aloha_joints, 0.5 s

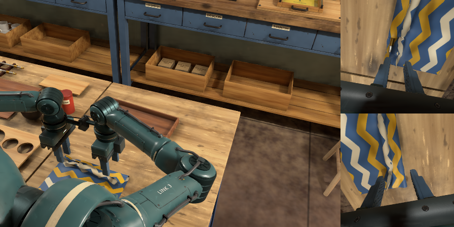R joints 67 22 -78 95 69 -94 -20, 444 -50 57, 0 0 -100, 100 0 0, 50. L joints 68 33 -82 101 71 -89 -22, 437 110 46, 1 -1 -100, -100 -1 -1, 27. Torso joints 386. Base. Camera -148 -415 816, 74 23 -63, 33 -94 4
[1.191, 0.574, -1.431, 1.771, 1.242, -1.556, -0.387, 0.24, 1.164, 0.381, -1.358, 1.656, 1.197, -1.647, -0.355, 0.46, 0.386, 0.000, 0.000, 0.000]

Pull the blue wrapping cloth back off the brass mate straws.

[1.167, 0.573, -1.445, 1.750, 1.219, -1.531, -0.401, 0.22, 1.164, 0.381, -1.358, 1.656, 1.197, -1.647, -0.355, 0.46, 0.386, 0.000, 0.000, 0.000]
